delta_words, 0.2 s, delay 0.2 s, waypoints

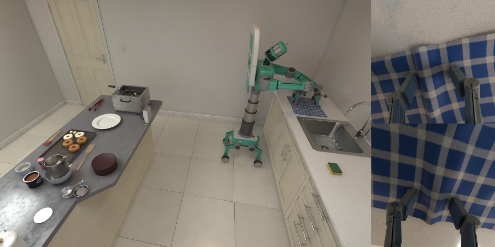R 1282 1094 1959, 1 100 0, -21 0 -98, 54. L 1512 1092 1908, 27 96 -6, -21 0 -98, 53. Base. Camera 1107, 1 58 81, 100 -1 0

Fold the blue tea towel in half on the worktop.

R left 2 down 2 close 10 L left 2 down 2 away 1 tipaway 0 close 9 B500500500
